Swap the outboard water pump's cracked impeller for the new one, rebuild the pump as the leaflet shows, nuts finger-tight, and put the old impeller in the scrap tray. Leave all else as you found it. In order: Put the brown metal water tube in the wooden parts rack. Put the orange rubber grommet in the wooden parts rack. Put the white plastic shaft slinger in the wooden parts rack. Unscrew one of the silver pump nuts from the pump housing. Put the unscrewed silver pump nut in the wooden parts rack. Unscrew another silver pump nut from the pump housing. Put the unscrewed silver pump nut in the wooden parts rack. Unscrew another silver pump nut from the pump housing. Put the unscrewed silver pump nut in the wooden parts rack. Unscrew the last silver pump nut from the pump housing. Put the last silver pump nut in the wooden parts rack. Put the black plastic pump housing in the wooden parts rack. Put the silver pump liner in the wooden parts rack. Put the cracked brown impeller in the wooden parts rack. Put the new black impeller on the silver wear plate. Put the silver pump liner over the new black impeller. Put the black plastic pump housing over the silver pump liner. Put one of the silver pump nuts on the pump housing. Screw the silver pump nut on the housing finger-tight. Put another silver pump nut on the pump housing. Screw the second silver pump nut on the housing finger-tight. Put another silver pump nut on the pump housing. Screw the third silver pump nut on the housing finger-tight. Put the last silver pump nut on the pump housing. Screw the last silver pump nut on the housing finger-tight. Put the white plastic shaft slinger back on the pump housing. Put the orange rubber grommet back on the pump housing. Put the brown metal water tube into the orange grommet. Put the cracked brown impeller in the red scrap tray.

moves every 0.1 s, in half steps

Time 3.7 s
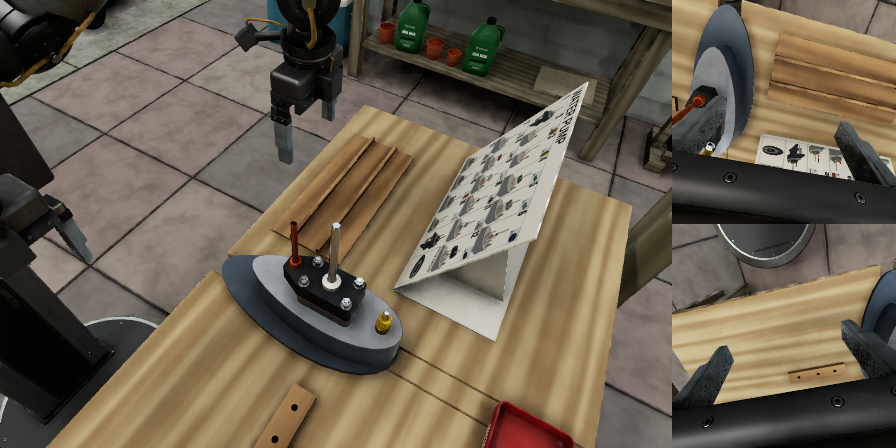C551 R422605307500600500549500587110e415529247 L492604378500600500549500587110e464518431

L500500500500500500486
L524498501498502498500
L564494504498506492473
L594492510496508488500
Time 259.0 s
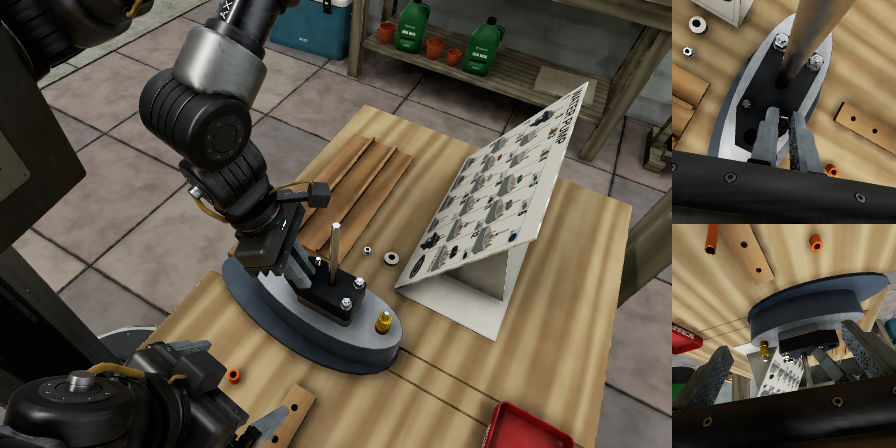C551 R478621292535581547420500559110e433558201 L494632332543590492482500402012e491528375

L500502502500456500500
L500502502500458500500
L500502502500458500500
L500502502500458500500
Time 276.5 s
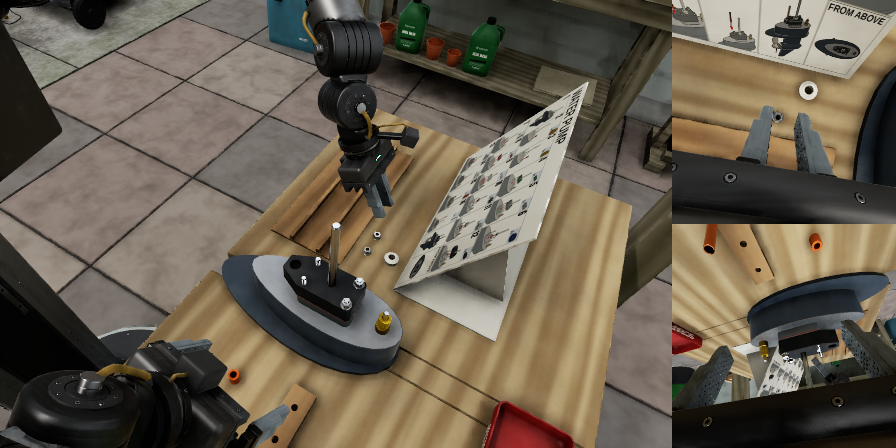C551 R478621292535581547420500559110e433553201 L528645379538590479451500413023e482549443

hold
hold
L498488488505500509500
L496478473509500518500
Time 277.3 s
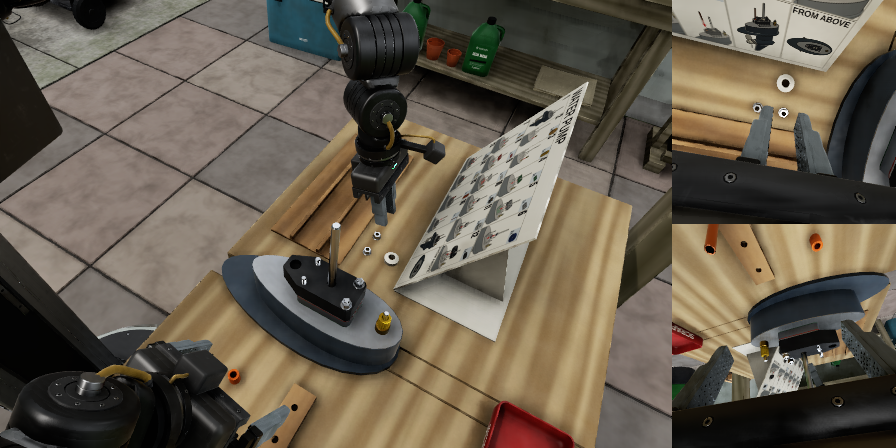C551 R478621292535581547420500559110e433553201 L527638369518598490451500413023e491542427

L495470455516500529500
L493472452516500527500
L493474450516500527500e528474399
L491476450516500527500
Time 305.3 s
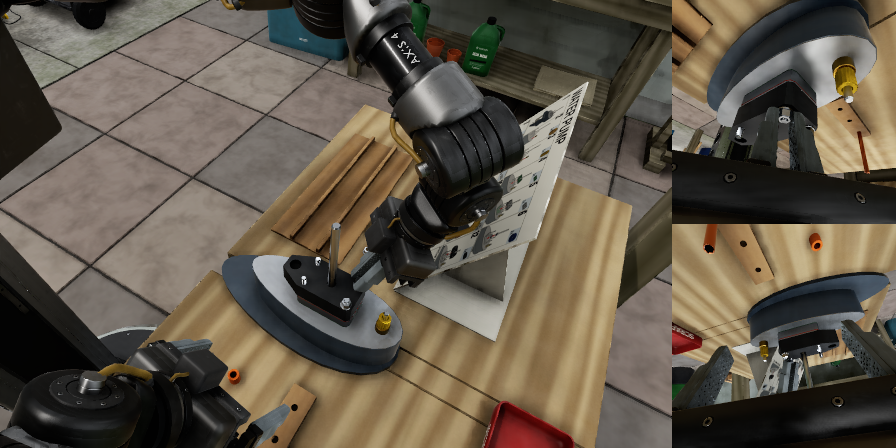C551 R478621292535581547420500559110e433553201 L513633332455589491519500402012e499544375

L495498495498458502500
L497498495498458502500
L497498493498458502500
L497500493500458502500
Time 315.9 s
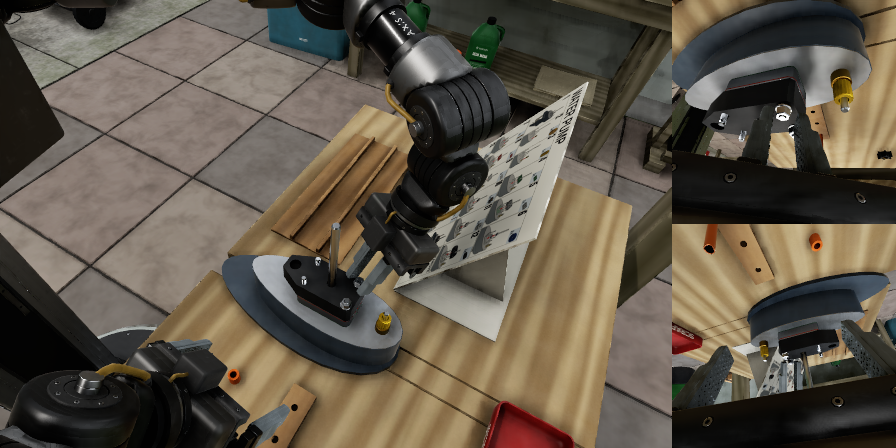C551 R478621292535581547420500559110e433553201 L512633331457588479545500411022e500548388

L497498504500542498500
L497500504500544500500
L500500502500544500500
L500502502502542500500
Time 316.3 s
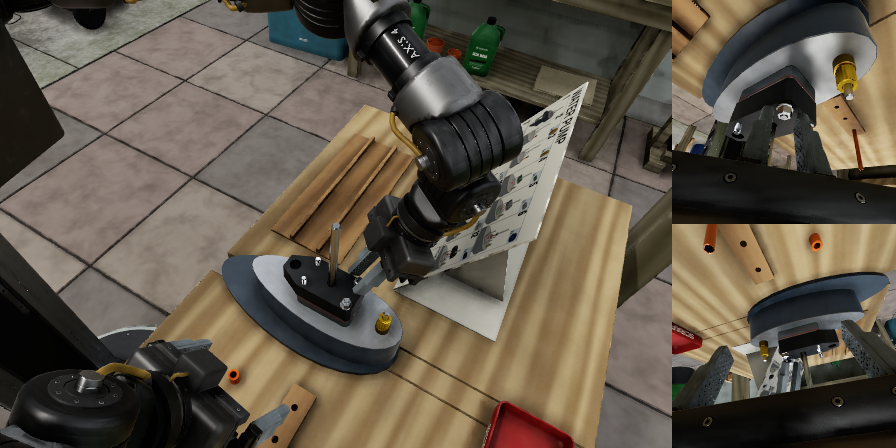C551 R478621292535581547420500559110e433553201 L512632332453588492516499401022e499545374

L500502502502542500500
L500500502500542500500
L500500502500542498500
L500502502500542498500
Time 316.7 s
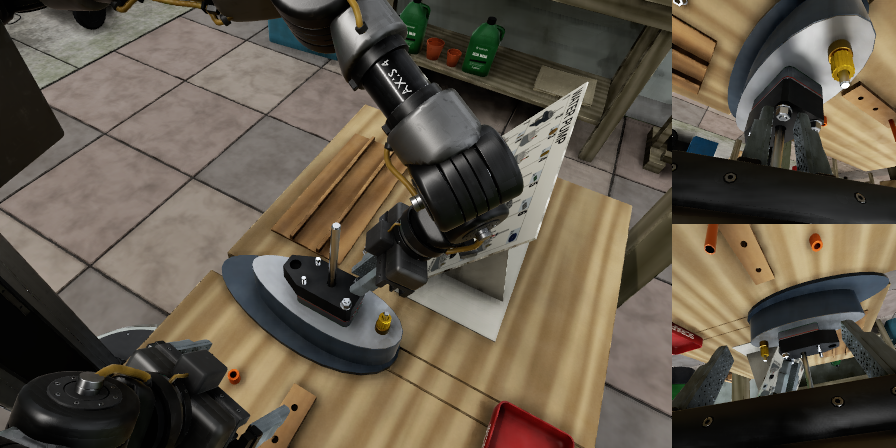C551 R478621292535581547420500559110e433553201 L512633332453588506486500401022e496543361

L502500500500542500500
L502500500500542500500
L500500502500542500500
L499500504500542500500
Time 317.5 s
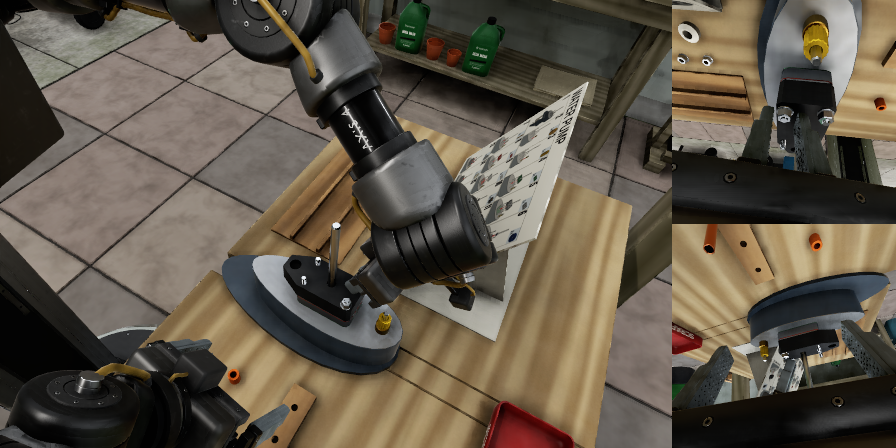C551 R478621292535581547420500559110e433554201 L513633333465588531433500426022e490541344

L500498502500542498500
L500498502500542500500
L500498502500534500500
L500500502500518500500
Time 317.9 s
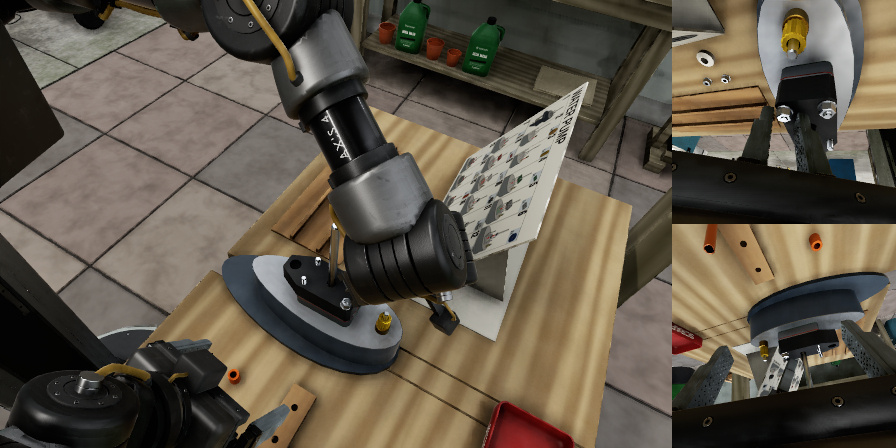C551 R478621292535581547420500559110e433554201 L513633333475588540415500447022e488539342

hold
hold
hold
L500500500500500500478
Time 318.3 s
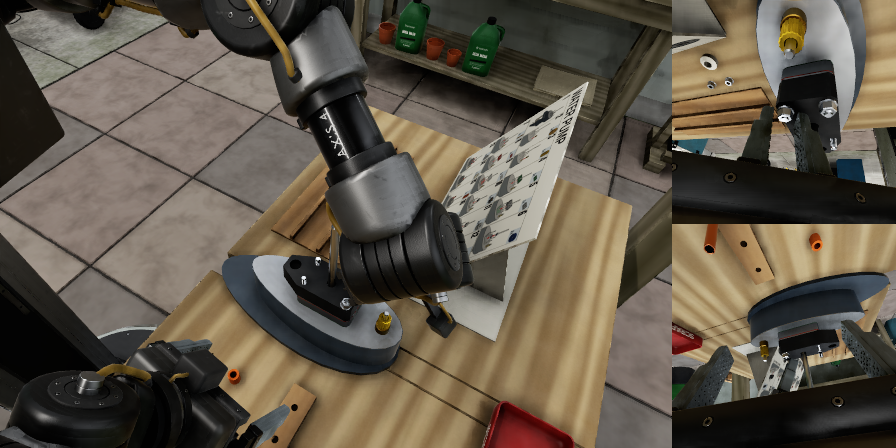C551 R478621292535581547420500559110e433554201 L513633334476588540414500449022e488538342

hold
hold
L500500500
L500500500500496500500
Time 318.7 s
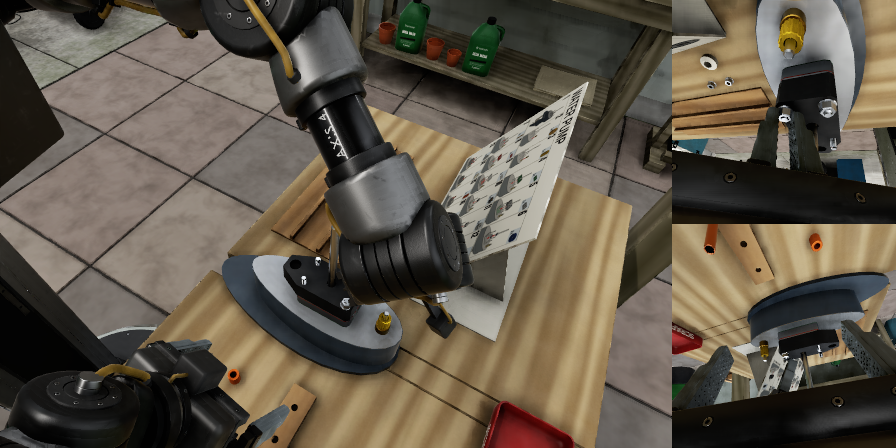C551 R478621292535581547420500559110e433554201 L513633333476588541414500449012e488538342

L498500500500482500500
L498500500500468500500
L498500500500460500500
L498500500500458500500
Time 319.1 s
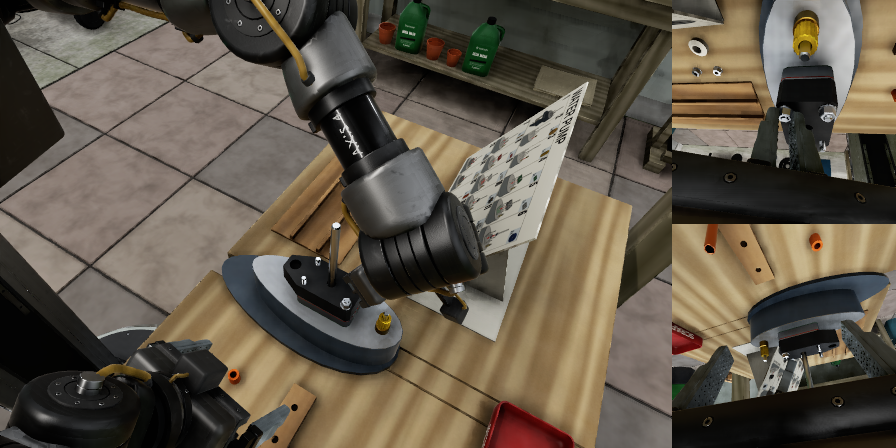C551 R478621292535581547420500559110e433554201 L513633333468588534427500432012e489540344

L498500500500458500500
L498500500500458500500
L498500498500458500500e512500526
L496500497500458500500
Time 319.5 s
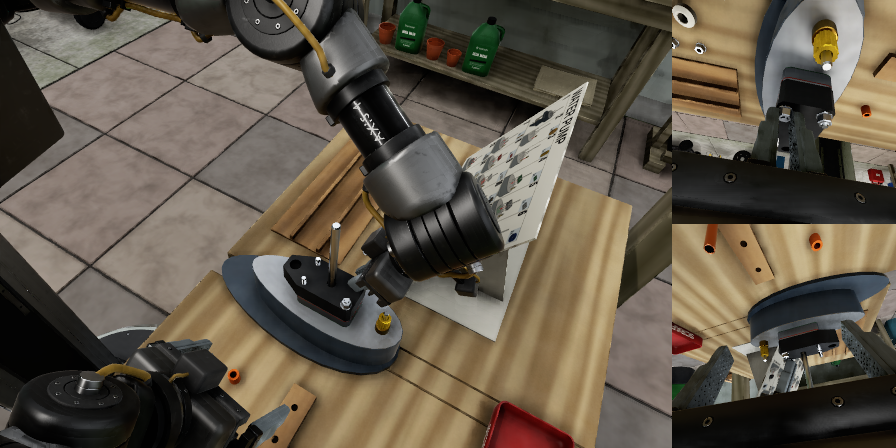C551 R478621292535581547420500559110e433553201 L513633333459588523451500413012e492543348

L496500497500458500500
L496500497500458500500
L496502497500458500500e517498549
L496502497500458502500
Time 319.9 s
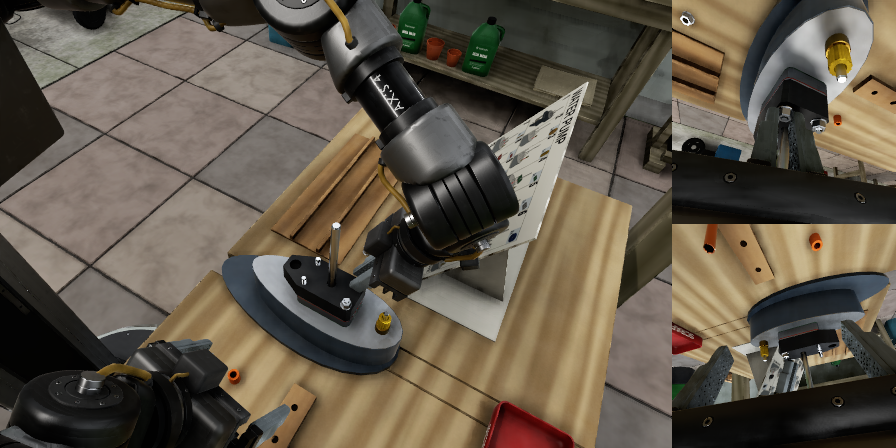C551 R478621292535581547420500559110e433553201 L512633333455589510479501402012e495543356

L499502496500458502500
L499502496498458502500
L499502496498458500500
L499502496500458500500e514506569
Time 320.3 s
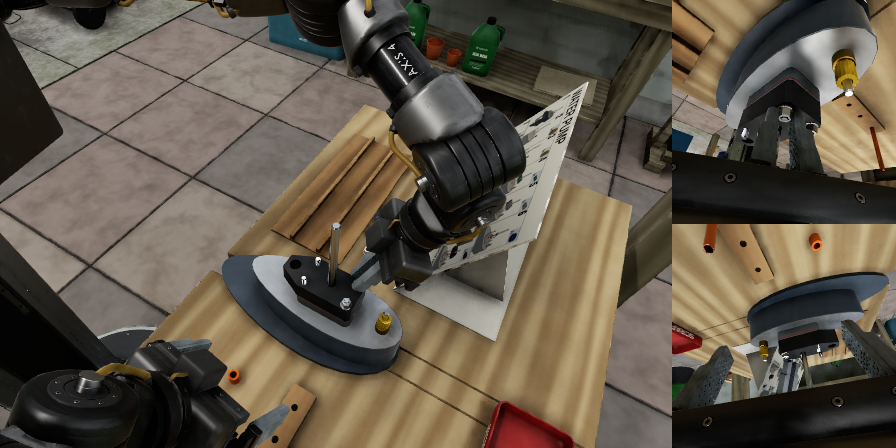C551 R478621292535581547420500559110e433553201 L512633332453588496508500400012e498544368

L499502496500458500500
L499502496498458500500e507506570
L499502496498460500500
L499500494498458502500
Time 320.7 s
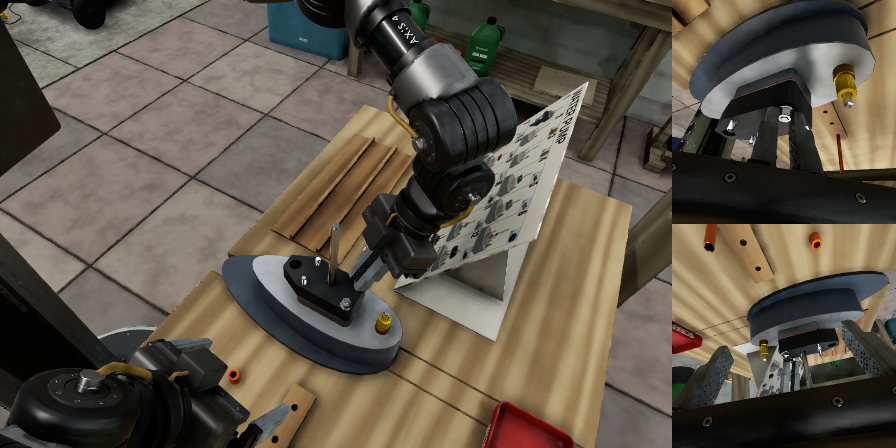C551 R478621292535581547419500559110e433553201 L512633332457589483537500407012e500545382

L499502494500458502500
L499502494500458502500
L499502494498458500500
L499502494498458500500
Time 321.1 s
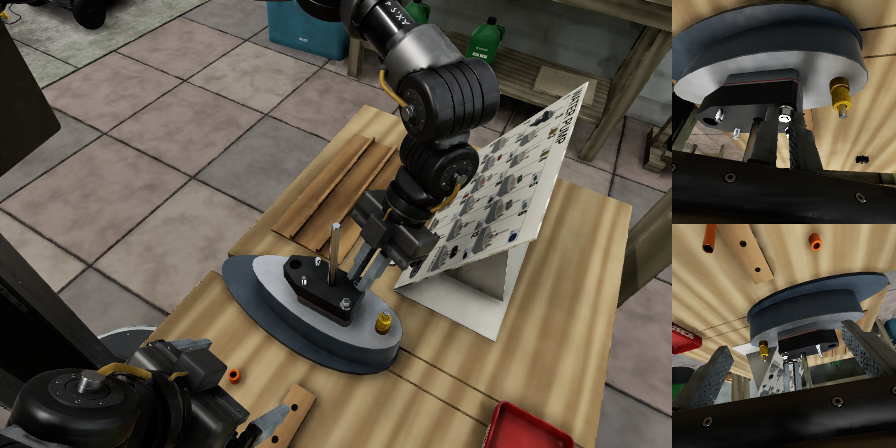C551 R478621292535581547420500559110e433553202 L513633332464589471563500422012e500549395

L499502494498458500500
L499502494498458500500
L499500494498458502500
L501500494498462502500
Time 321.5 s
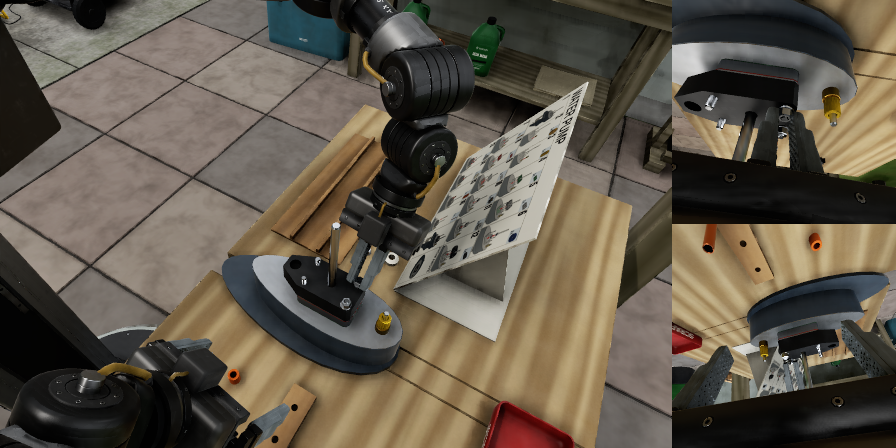C551 R478621292535581547420500559110e433553201 L513633332474588461583500445012e498554407

L499500494500476500500
L499500496500490500500
hold
hold
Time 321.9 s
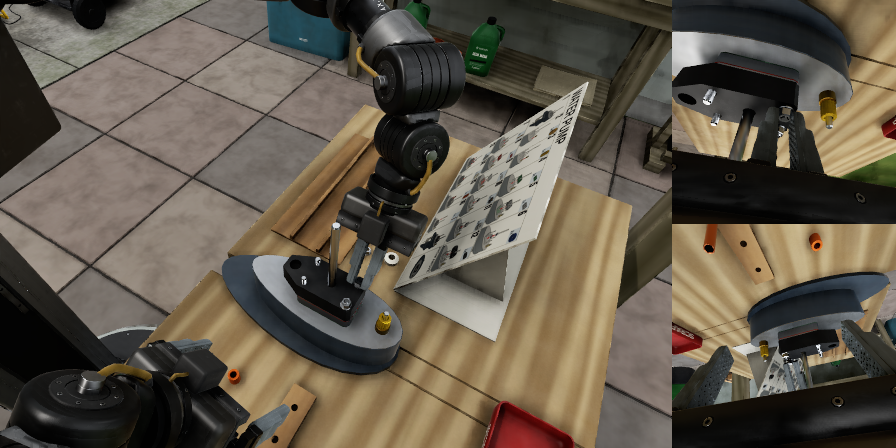C551 R478621292535581547420500559110e433553201 L513633332477588459587500451012e497555410

hold
L499500496498502500514
L499500496498502500510
hold
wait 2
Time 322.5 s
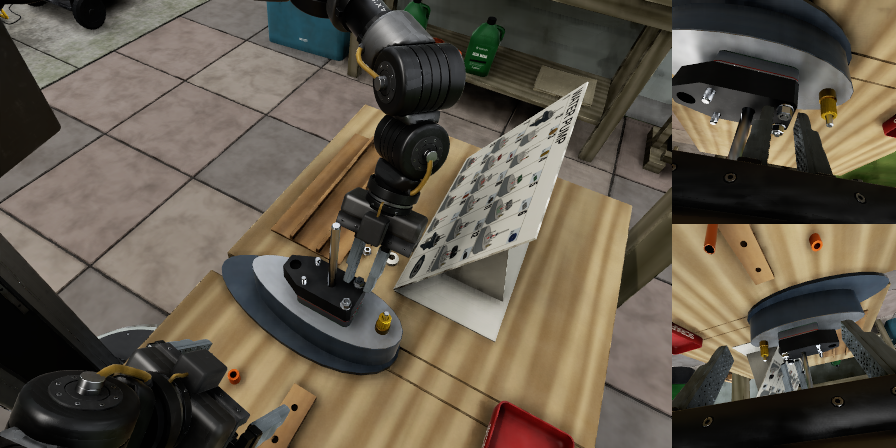C551 R478621292535581547420500559110e433553201 L513633331477588459587500451022e497556410

hold
L500500500500510500500
L498500502500524500500
L498500500500536500500
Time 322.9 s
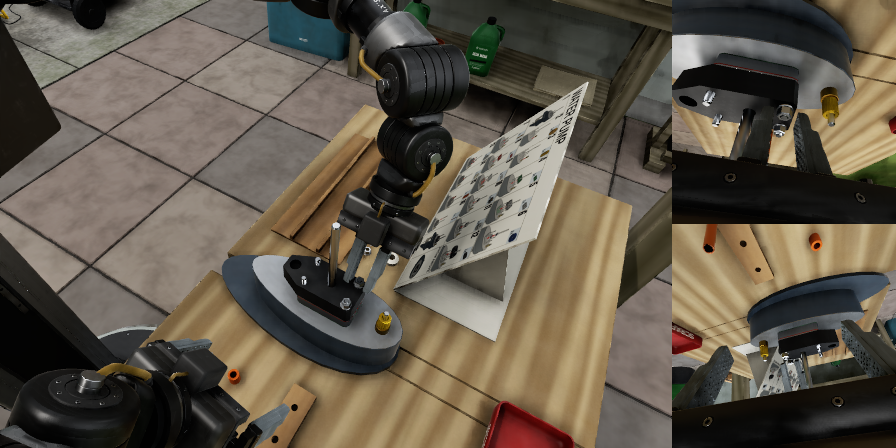C551 R478621292535581547420500559110e433553201 L513633331474588461583500444022e497555408

L498500502502542500500
L498498500500544500500
L500498502500544500500
L500500502500542500500
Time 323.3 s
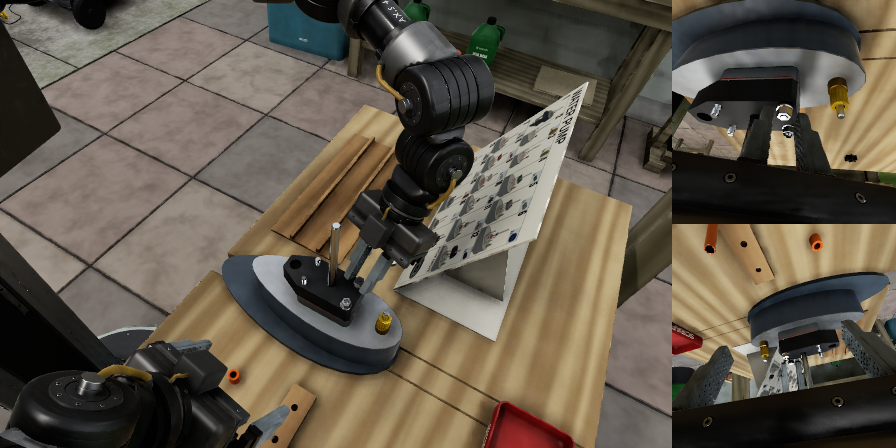C551 R478621292535581547420500559110e433553202 L512633331463588470563500422022e499551397

L498500500500542500500
L498500500500542500500e504470432
L498500500502542498500
L500498500502542498500
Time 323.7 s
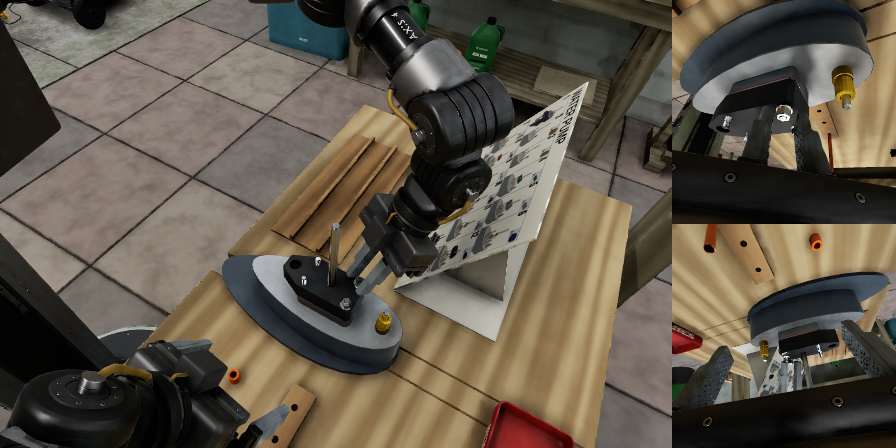C551 R478621292535581547420500559110e433553202 L512633332456588482537500407022e500546384

L498500502500542500500
L499500504500542500500
L501500504500542500500
L502500502500542500500
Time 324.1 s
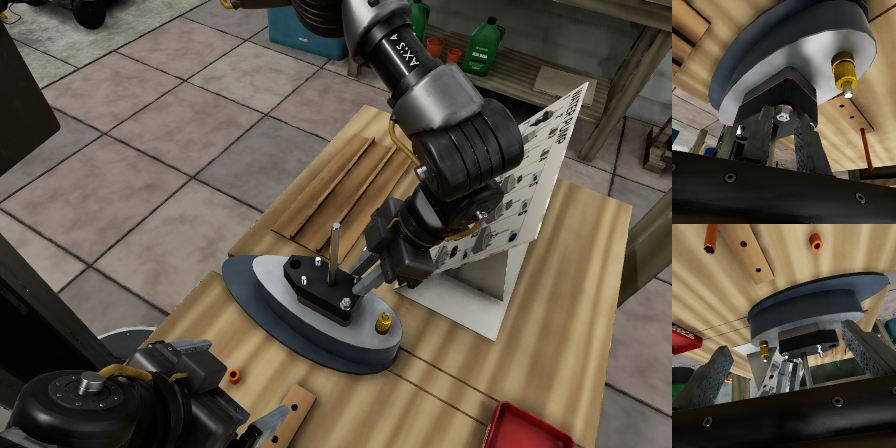C551 R478621292535581547420500559110e433553202 L512633332453588496509500400022e499543370

L500500500500542500500
L498500500500542498500
L500500502500542498500
L499500504502542500500
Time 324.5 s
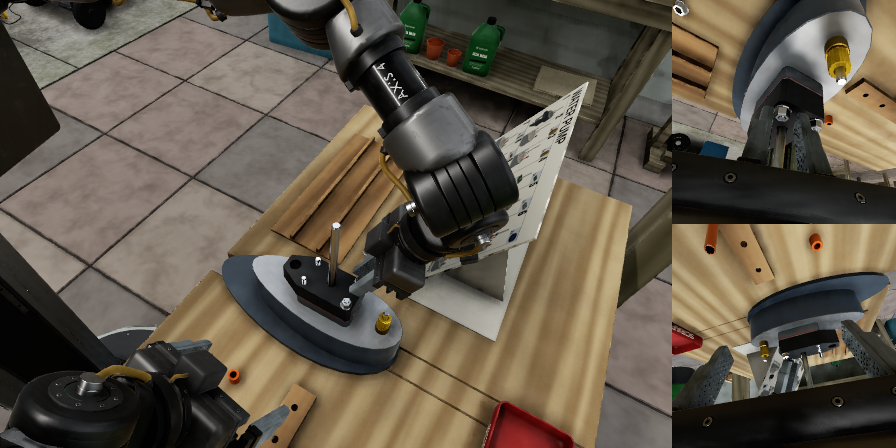C551 R478621292535581547420500559110e433553202 L512633332454588509479500402022e495541358

L501500504502544500500
L500500502500544500500
L499500504500542500500
L499502504500542500500
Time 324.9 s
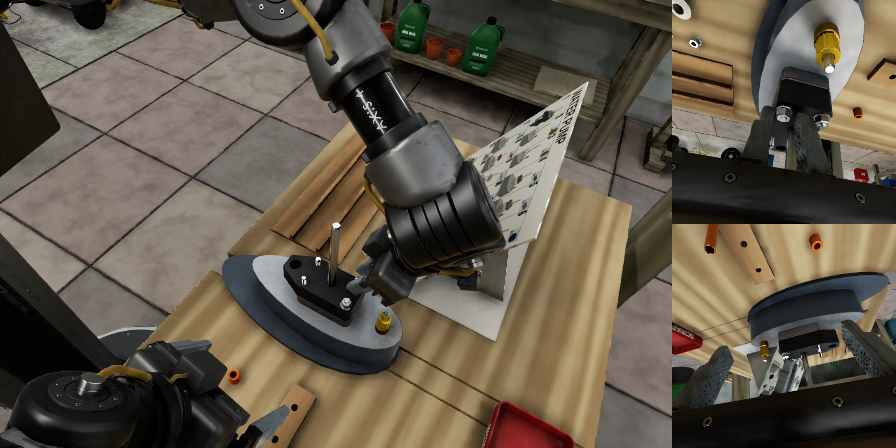C551 R478621292535581547420500559110e433553202 L512633333459588523451500413022e492540349

L502502502500542500500
L502500500500542500500
L502498500500542498500
L502498502500542498500
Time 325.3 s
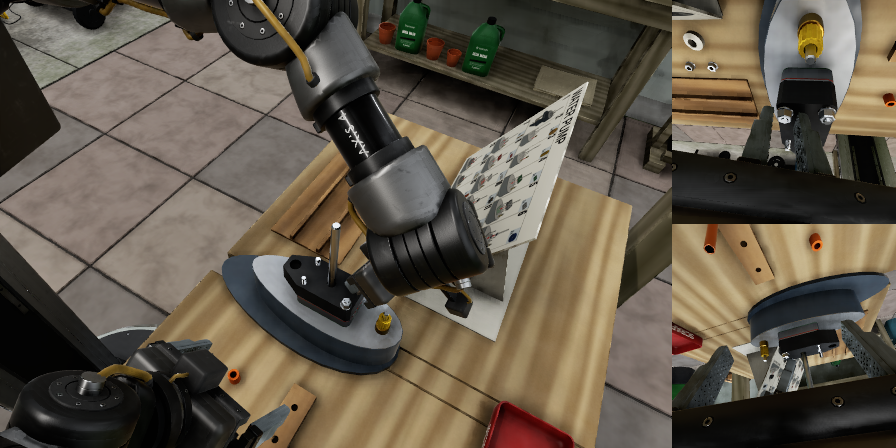C551 R478621292535581547420500559110e433553202 L513633333468588534427500431022e489540344

L502500502500542500500
L502500502500534500500
hold
hold
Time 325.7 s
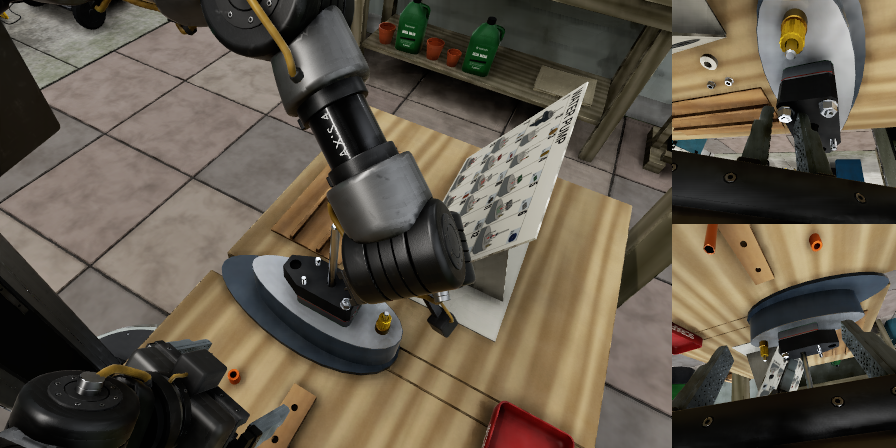C551 R478621292535581547420500559110e433553202 L513633333476588540414500449022e488538342

hold
L500500502500500500478
hold
L498500500
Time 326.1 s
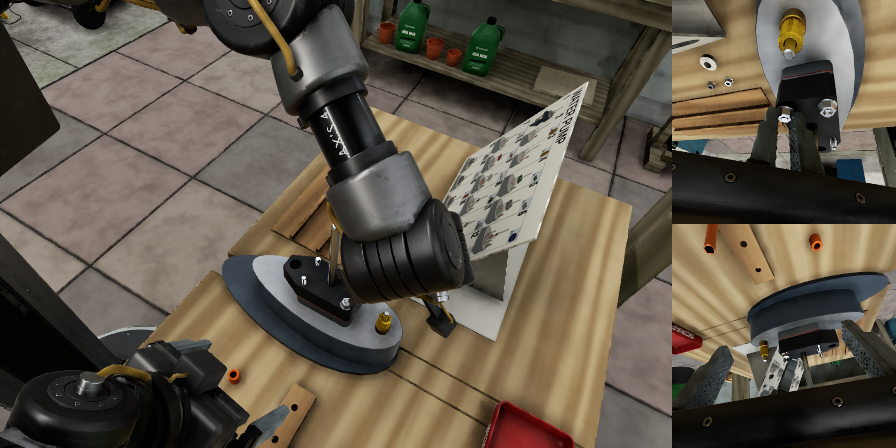C551 R478621292535581547420500559110e433553201 L513633333476588540414500449012e488538342

hold
hold
hold
L500500500500490500500
L500502500500476500500
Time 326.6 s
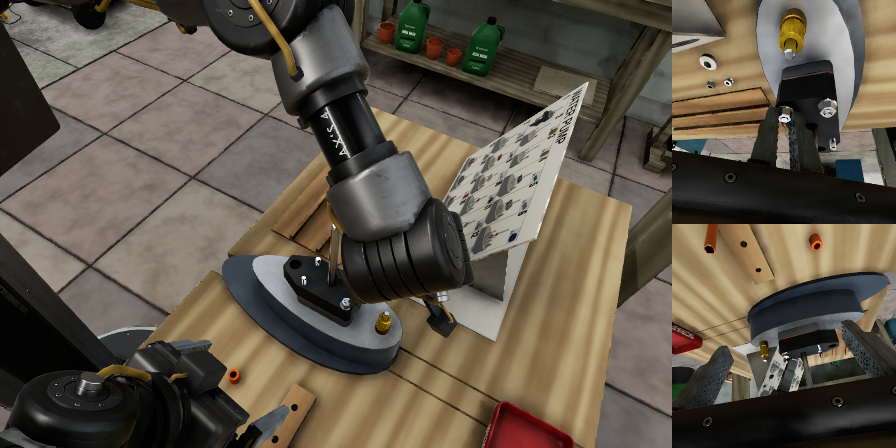C551 R478621292535581547420500559110e433553201 L513633333475588540415500447012e488538342

L500502500500464500500
L498502500500458500500
L498502498500456500500
L498502498500456500500
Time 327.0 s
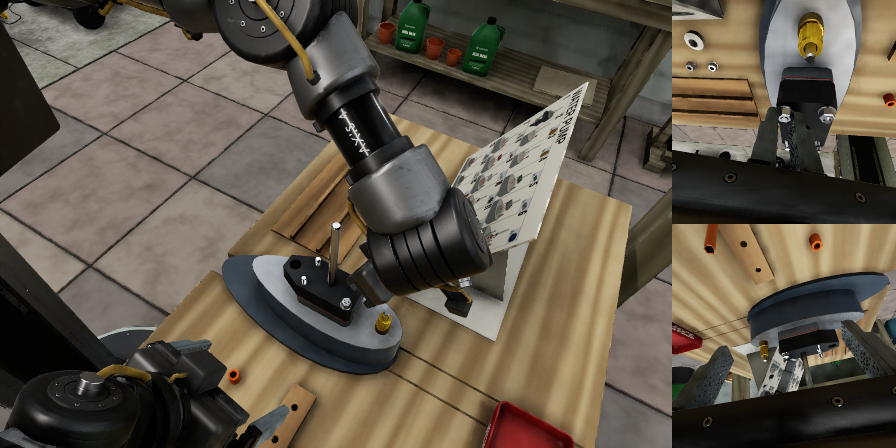C551 R478621292535581547420500559110e433553202 L513633333465588531433500426012e490541345

L498502498500458500500e510502524
L496502497500458500500
L496502497500458500500
L498502498500458500500e514504539
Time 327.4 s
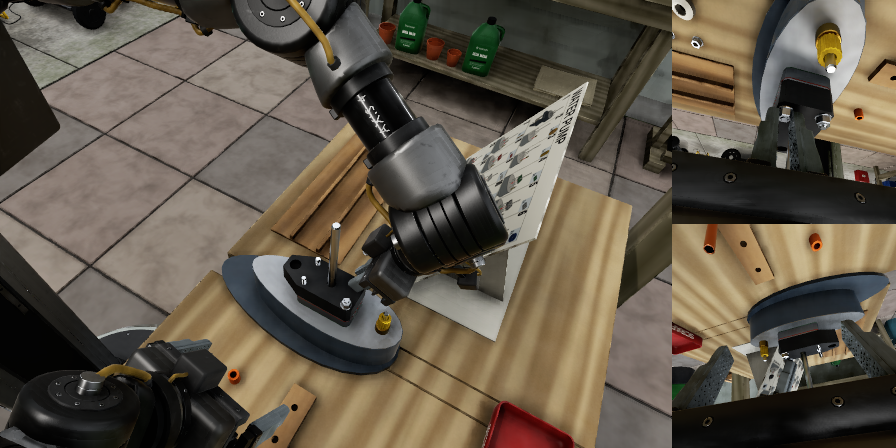C551 R478621292535581547420500559110e433553202 L513633333458588520457500410012e493542350

L498504498500458502500
L499502496500458502500
L497502495500458500500
L496502497500458500500e518500568
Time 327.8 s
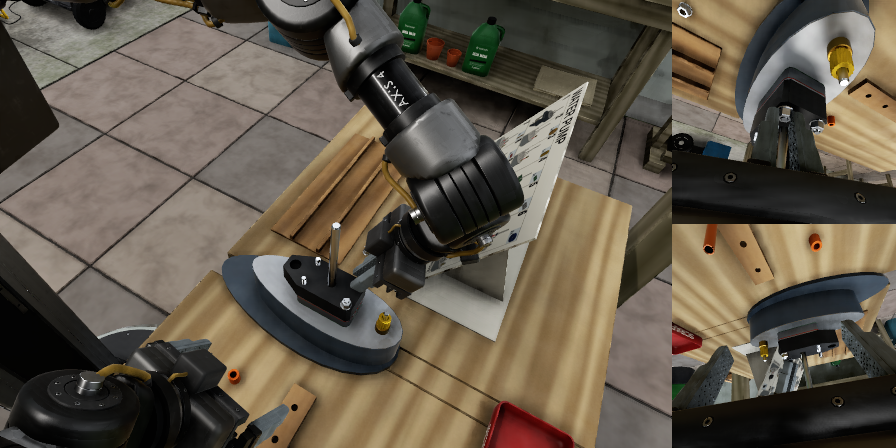C551 R478621292535581547420500559110e433553202 L512633333454588507485501401012e496543359

L496502497498456500500
L497502495498456502500e515500571
L497502495500458502500
L497502495500458502500
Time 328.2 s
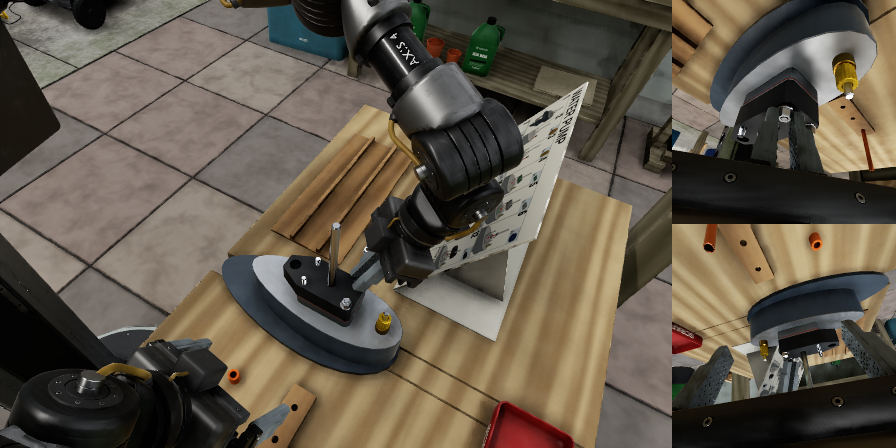C551 R478621292535581547420500559110e433553201 L512633332454589493516500401012e499543373

L497502495500458502500
L497500495500458502500
L497500495498458500500
L499500494498458500500
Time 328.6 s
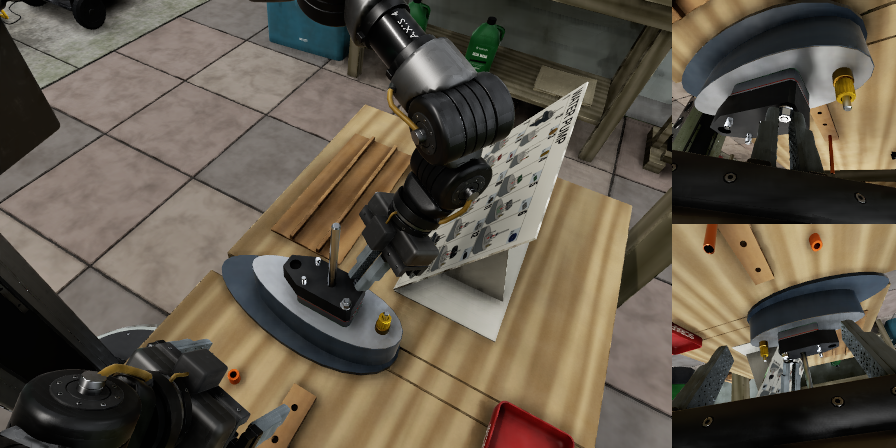C551 R478621292535581547420500559110e433553202 L513633332458589480544500410012e500546387

L499500494498458502500
L499500494500458502500
L499500494500458502500
L499500494498458500500
